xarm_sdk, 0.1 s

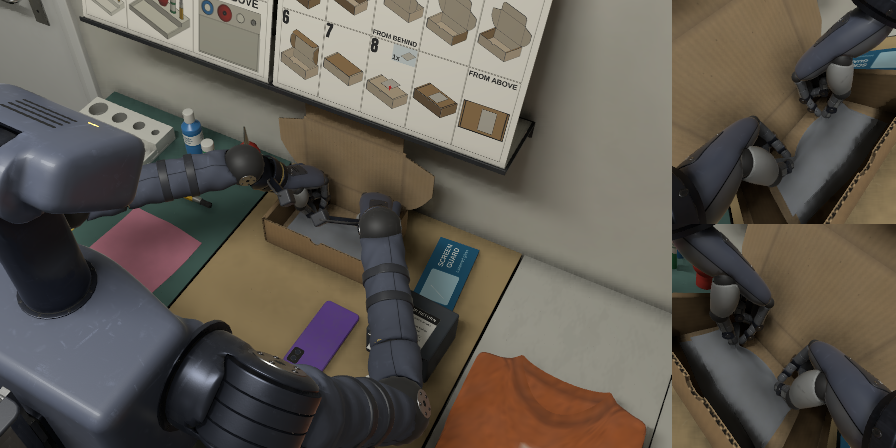R 633 -48 28, 12 18 -98, 91 37 18, 0, tips 16 42 123, 16 56 124, 6 45 63, -10 43 56, -22 42 51. L 627 57 29, 5 -15 -99, -92 39 -10, 0, tips 15 -40 123, 17 -54 125, 6 -45 63, -10 -43 56, -22 -42 51. Base. Camera -189 -482 1135, 56 34 -76, 50 -87 -2
right.set_servo_cartesian([633.5, -47.8, 27.9, 169.8, -6.7, 113.4])
right.set_gripper_position(0)
right.move_thumb(16.3, 41.8, 123.0)
right.move_index(16.4, 55.9, 124.4)
right.move_middle(6.5, 44.6, 62.6)
right.move_ring(-10.1, 42.8, 55.8)
right.move_little(-21.8, 41.8, 50.9)
left.set_servo_cartesian([627.3, 56.9, 28.8, -174.0, -7.0, -113.8])
left.set_gripper_position(0)
left.move_thumb(15.3, -39.6, 123.3)
left.move_index(16.7, -54.4, 124.6)
left.move_middle(6.4, -44.8, 62.5)
left.move_ring(-10.1, -42.8, 55.6)
left.move_little(-22.0, -41.9, 50.7)
base.move(0.0, 0.0, 0.0)

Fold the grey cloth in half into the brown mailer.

right.set_servo_cartesian([638.5, -48.5, 28.0, 166.2, -6.9, 113.3])
right.move_thumb(15.7, 46.9, 120.8)
right.move_index(17.3, 49.8, 122.2)
right.move_middle(6.5, 44.4, 63.3)
right.move_ring(-10.2, 43.1, 55.4)
right.move_little(-21.1, 41.0, 51.7)
left.set_servo_cartesian([628.6, 56.2, 27.7, -172.5, -7.2, -114.0])
left.move_thumb(15.8, -46.1, 121.2)
left.move_index(16.9, -48.1, 122.4)
left.move_middle(6.3, -44.8, 63.0)
left.move_ring(-10.5, -42.3, 56.0)
left.move_little(-21.6, -41.9, 50.8)
base.move(0.1, 0.0, 0.0)
